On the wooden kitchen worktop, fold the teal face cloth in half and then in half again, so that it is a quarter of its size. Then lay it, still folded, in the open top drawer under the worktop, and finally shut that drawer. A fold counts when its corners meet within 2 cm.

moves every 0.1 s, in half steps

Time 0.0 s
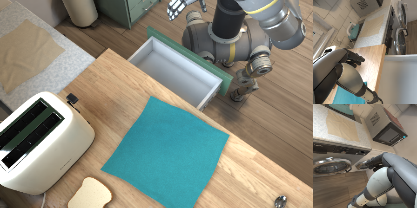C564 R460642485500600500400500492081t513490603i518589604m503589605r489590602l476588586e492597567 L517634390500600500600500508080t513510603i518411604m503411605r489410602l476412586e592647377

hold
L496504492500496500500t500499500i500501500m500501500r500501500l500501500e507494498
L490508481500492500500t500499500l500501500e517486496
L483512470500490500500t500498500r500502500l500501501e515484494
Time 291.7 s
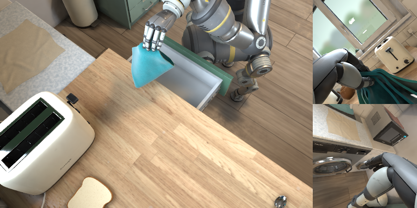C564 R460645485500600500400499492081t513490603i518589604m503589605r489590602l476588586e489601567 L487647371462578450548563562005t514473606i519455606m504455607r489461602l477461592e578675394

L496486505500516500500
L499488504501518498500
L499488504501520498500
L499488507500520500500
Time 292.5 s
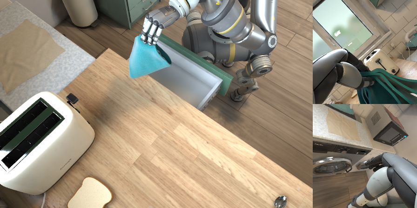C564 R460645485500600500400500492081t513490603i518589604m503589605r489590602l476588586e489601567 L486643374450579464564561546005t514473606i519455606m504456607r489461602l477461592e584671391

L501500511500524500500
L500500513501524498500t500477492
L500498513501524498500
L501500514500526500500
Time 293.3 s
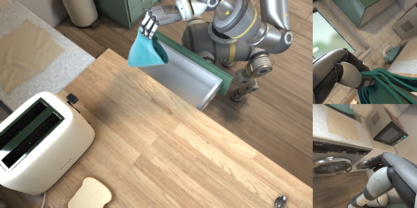C564 R460645485500600500400500492081t513490603i518589604m503589605r489590602l476588586e489601567 L486642381442579483576561522005t515473606i519455606m504456606r489462602l477461592e594666388

L503500518501528498500
L503500518500526500500
L503502518500526500500
L503502518500526500500e519476487
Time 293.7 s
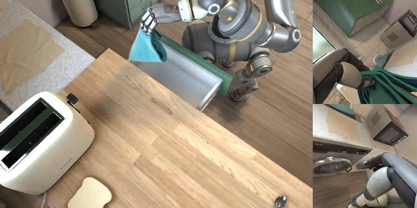C564 R460645485500600500400500492081t513490603i518589604m503589605r489590602l476588586e489601567 L486643386440580497580560504005t516473606i519455606m504456606r489462602l477461592e598662386

L503504518501526498500
L506506518501526498500
L506508518500524500500
L507510519500524500500
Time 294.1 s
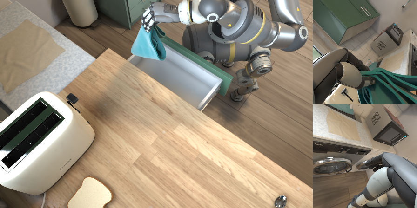C564 R460645485500600500400499492081t513490603i518589604m503589605r489590602l476588586e489601567 L487644390441580508579560490004t516473606i518455606m504456606r489462602l477461592e601658384

L507514519500524500500
L507514516500522500500
L509516518498522499500
L510516516500520497500
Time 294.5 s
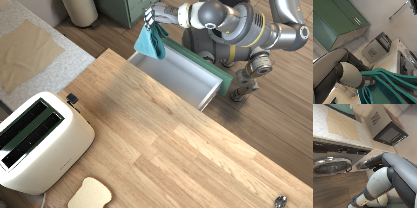C564 R460645485500600500400499492081t513490603i518589604m503589605r489590602l476588586e489601567 L489647394443580517577559476004t517473606i518455606m504456606r489462602l477461592e602658384

L510516516501520498500
L507516516500518500500
L506516515500516500500
L507516514500516500500
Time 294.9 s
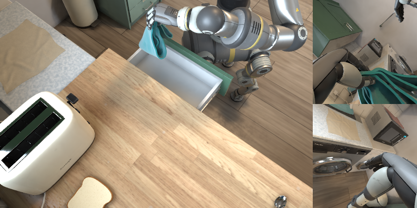C564 R460645485500600500400499492081t513490603i518589604m503589605r489590602l476588586e489601567 L491650397446581524574559467004t517473606i518455606m504457606r489462602l477461592e601660385

L508514512500516500500
L507510511498514499500
L505508509498512499500
L505504507
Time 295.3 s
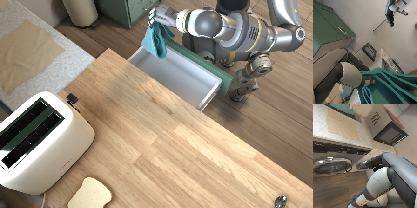C564 R460645485500600500400499492081t513490603i518589604m503589605r489590602l476588586e489601567 L492653400450581530570559459004t517473606i518455606m504457606r489462602l477461592e600661386

hold
hold
hold
hold
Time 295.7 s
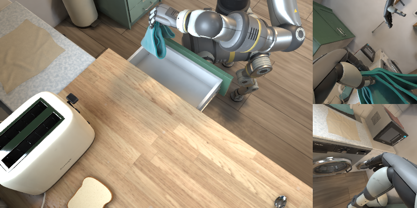C564 R460645485500600500400499492081t513490603i518589604m503589605r489590602l476588586e489601567 L493653401450581530569559458004t517473606i518455606m504457606r489462602l477461592e600661386

hold
L500500500
hold
hold
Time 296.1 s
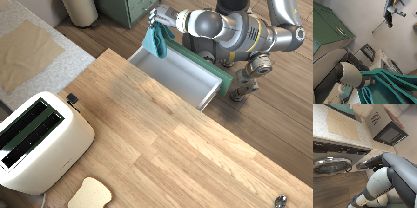C564 R460645485500600500400499492081t513490603i518589604m503589605r489590602l476588586e489601567 L493653401450581530569559458004t517473606i518455606m504457606r489462602l477461592e600661386

hold
hold
hold
hold
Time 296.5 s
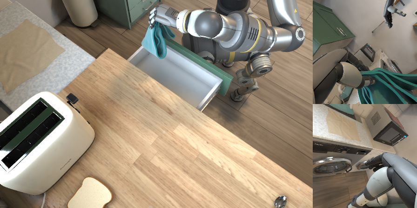C564 R460645485500600500400499492081t513490603i518589604m503589605r489590602l476588586e489601567 L493653401450581530569559458004t517473606i518455606m504457606r489462602l477461592e600661386

hold
hold
L498508499
L497514497
L497518497
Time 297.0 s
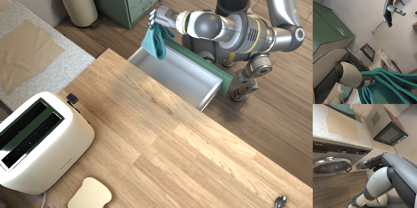C564 R460645485500600500400499492081t513490603i518589604m503589605r489590602l476588586e489601567 L492655400450581530569559458004t517473606i518455606m504457606r489462602l477461592e600662386

L497520497502502501500
L497522497
L497524497
L497524497e503504505
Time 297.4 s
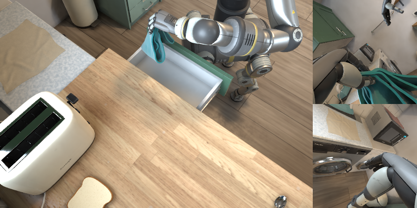C564 R460645485500600500400499492081t513490603i518589604m503589605r489590602l476588586e489601567 L492659400450581531569559458004t517473606i518455606m504457606r489462602l477461592e600664388

L498524496e503504505
L498528496e502508507
L497530497e499512510
L495530496502502501500e498512509
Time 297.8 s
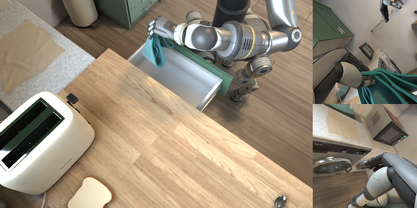C564 R460645485500600500400500492081t513490603i518589604m503589605r489590602l476588586e489601567 L491664399450581531569559458004t517473606i518455606m504457606r489462602l477461592e601665389

L495530496
L498532496
L500534494
L501536496
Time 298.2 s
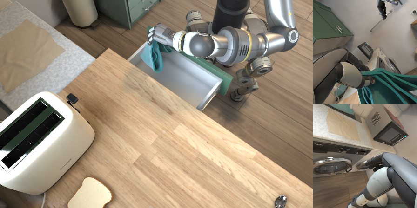C564 R460645485500600500400500492081t513490603i518589604m503589605r489590602l476588586e489601567 L491672398449580532568560458004t517473606i518454606m504457606r489462602l477461592e600668392

L503538497
L503538497500500503500
L503538497
L501536498
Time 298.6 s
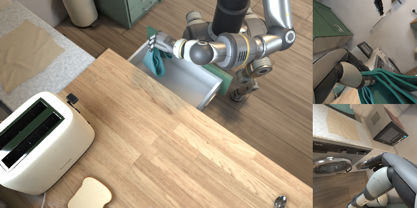C564 R460645485500600500400499492081t513490603i518589604m503589605r489590602l476588586e489601567 L491680398448579533567561458004t517472606i518454607m504457606r489462602l477461592e600672395

L501538498
L498538499
L500536497502500501500
L501534496
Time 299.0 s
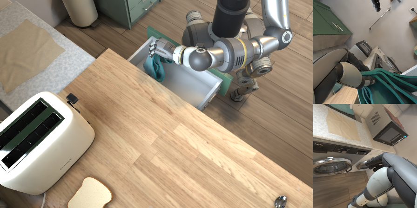C564 R460645485500600500400499492081t513490603i518589604m503589605r489590602l476588586e489601567 L491688397448579533567561458004t517472606i518454607m504457606r489462602l477461592e600675399

L501534496
L504532493
L508532491
L509532489502500501500
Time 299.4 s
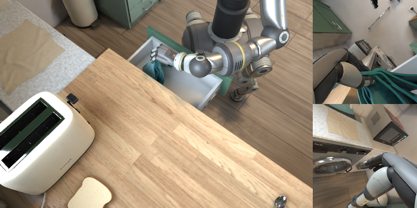C564 R460645485500600500400500492081t513490603i518589604m503589605r489590602l476588586e489601567 L492695396448579533567562459004t517472606i518454607m504457606r489462602l477461592e599677401

L509530489
L509528489
L511528491500500503500
L511526491
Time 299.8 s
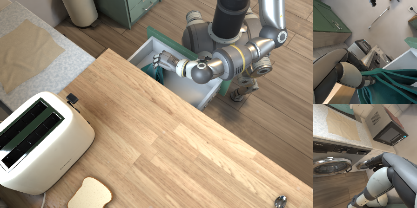C564 R460645485500600500400499492081t513490603i518589604m503589605r489590602l476588586e489601567 L494701394447578534566563459004t517472606i518454607m504457606r489462602l477461592e599680404

L511522491
L509520489
L512520489e501498498
L510518488502500501500e501498498
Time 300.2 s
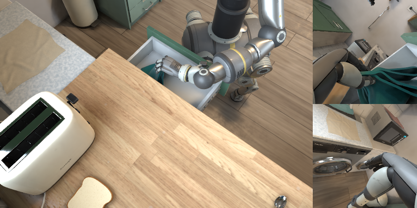C564 R460645485500600500400499492081t513490603i518589604m503589605r489590602l476588586e489601567 L496706391446577534566563459004t517472606i518454607m504457606r489462602l477461592e599680405

L511516491
L508514494
L507512495
L505508497
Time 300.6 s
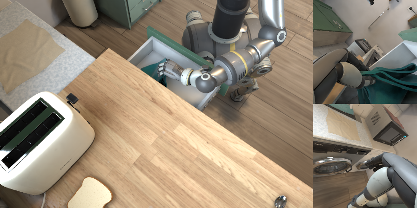C564 R460645485500600500400500492081t513490603i518589604m503589605r489590602l476588586e489601567 L498709390446577534565564460004t517472606i518454607m504457606r489462602l477461592e599680405

hold
hold
hold
L503502497
L506504492500502503500
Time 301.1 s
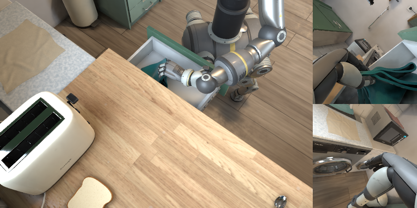C564 R460645485500600500400499492081t513490603i518589604m503589605r489590602l476588586e489601567 L498710389446577534565564460004t517472606i518454607m504457606r489462602l477461592e599680405

L511504491
L513506487
L514506486502500501500
L514508486500500503500
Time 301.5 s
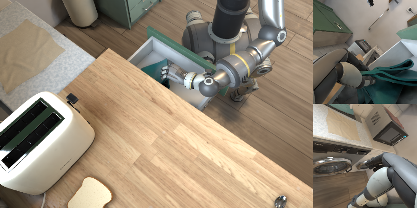C564 R460645485500600500400499492081t513490603i518589604m503589605r489590602l476588586e489601567 L501711387445576535564565460004t517472606i518454607m504457606r489462602l477461592e599680405

L514510486500500503500
L514510486
L513508487502500501500
L512506489
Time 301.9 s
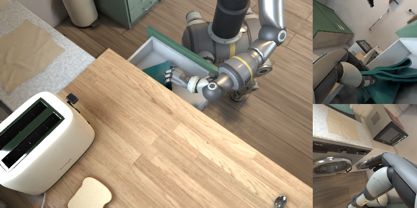C564 R460645485500600500400500492081t513490603i518589604m503589605r489590602l476588586e489601567 L504713384444575535563566460004t517472606i518454607m504457606r489462602l477461592e599681406

L511506491502500501500
L509504492
hold
L501502498
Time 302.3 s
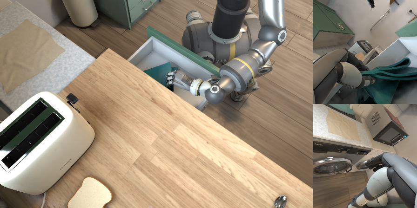C564 R460645485500600500400499492081t513490603i518589604m503589605r489590602l476588586e489601567 L506714382443574536563567461004t517472606i519454607m504457606r489462602l477461592e599681406

hold
L500500500
hold
L501500498
L504502498
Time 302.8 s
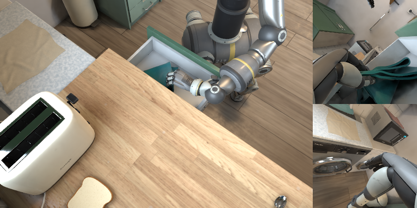C564 R460645485500600500400499492081t513490603i518589604m503589605r489590602l476588586e489601567 L506714382443574536563567461004t517472606i519454607m504457606r489462602l477461592e599681406

L507506495498500499500
L508508494
L508508494497500497500
L507508495
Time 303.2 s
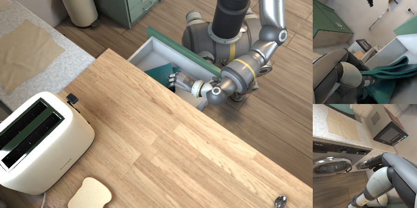C564 R460645485500600500400500492081t513490603i518589604m503589605r489590602l476588586e489601567 L507715381444576535564566460004t517472606i518454607m504457606r489462602l477461592e600680405

L507506495497500497500
L507508495498500496500
L508508496
L507508498498500496500
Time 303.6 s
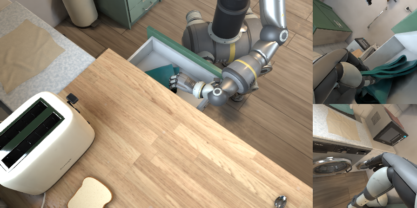C564 R460645485500600500400500492081t513490603i518589604m503589605r489590602l476588586e489601567 L509717380446577534565564459004t517472606i518454607m504457606r489462602l477461592e600680405

L505508497
L505508497497502497500
L505510497497502497500
L505510497497500495500
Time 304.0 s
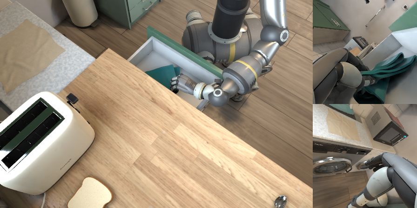C564 R460645485500600500400500492081t513490603i518589604m503589605r489590602l476588586e489601567 L510719379448579533566561457004t517472606i518454607m504457606r489462602l477461592e601679404

L504510498
L504508498498500496500
hold
hold
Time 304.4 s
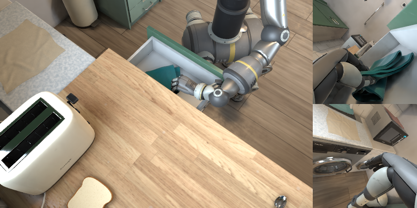C564 R460645485500600500400500492081t513490603i518589604m503589605r489590602l476588586e489601567 L511721379450581532568559457004t517472606i518454607m504457606r489462602l477461592e601679404

L497492503497500497500
L492484506495500496500
L488480508495502493500
L488478511495502491500
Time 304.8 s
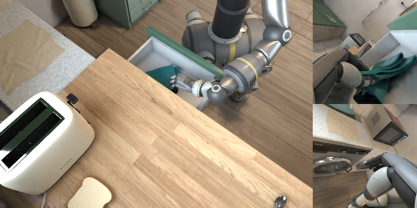C564 R460645485500600500400499492081t513490603i518589604m503589605r489590602l476588586e489601567 L509717380454583530570555455004t517472606i518454607m504457606r489462602l477461592e602678403

L484474513495500491500
L484474516494500492500e510482482
L483472517492502491500
L480470517493502489500
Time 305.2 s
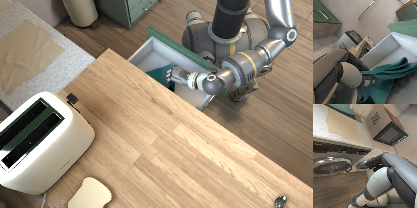C564 R460645485499600500400499492081t513490603i518589604m503589605r489590602l476588586e489601567 L506712384460588526573548452004t517472606i518454607m504457606r489462602l477461592e604674400

L477468518493502489500
L478468520493500489500
L476466522493500489500
L476466522492502488500
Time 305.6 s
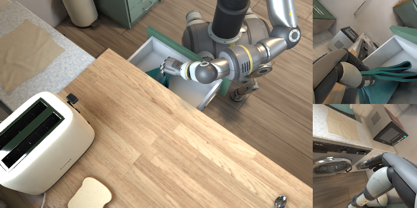C564 R460645485500600500400499492081t513490603i518589604m503589605r489590602l476588586e489601567 L501705388467592521577539449004t517473606i518454607m504457606r489462602l477461592e604670394

L474466522492502488500
L472468524492502488500
L471468525492502488500
L471468525492500488500
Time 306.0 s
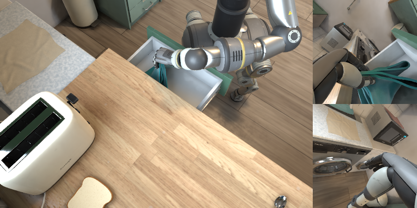C564 R460645485499600500400499492081t513490603i518589604m503589605r489590602l476588586e489601567 L496698393476596516579529446004t517473606i518454607m504457606r489462602l477461592e600663388

L472470524492500488500
L472472524493502489500
L472476524493502489500
L471478525492502491500
